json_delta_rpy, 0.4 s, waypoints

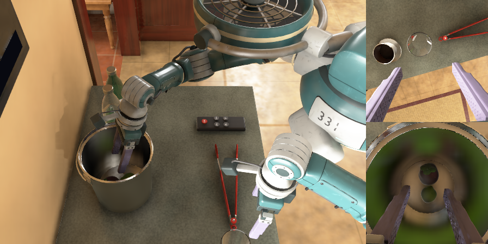R 435 -380 152, 30 -12 -95, -41 -91 -2, 53. L 350 -18 248, -2 -10 -99, -82 -57 7, 80. Camera 703 122 946, -46 -46 -76, -71 71 0

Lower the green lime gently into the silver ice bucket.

{"right": {"position": {"x": -10.8, "y": 2.7, "z": 73.5}, "rotation": {"roll": -6.3, "pitch": -13.5, "yaw": 0.4}, "grip": 1.00}}
